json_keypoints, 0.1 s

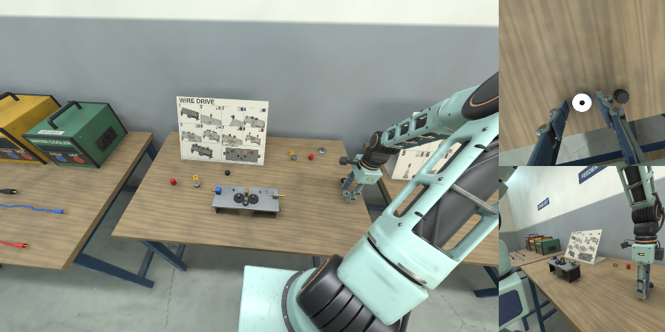R 455 -235 29, 0 0 -100, 100 1 0, 54. Base. Camera -3 143 692, 64 6 -76, 10 -100 0
{"arm": {"points": [454.9, -234.9, 149.2, 418.2, -235.6, 29.1, 491.9, -234.7, 29.2]}, "base": [0.0, 0.0, 0.000]}

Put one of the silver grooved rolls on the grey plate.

{"arm": {"points": [455.0, -234.8, 144.4, 418.4, -235.5, 24.3, 492.2, -234.5, 24.4]}, "base": [-0.1, 0.1, 0.000]}
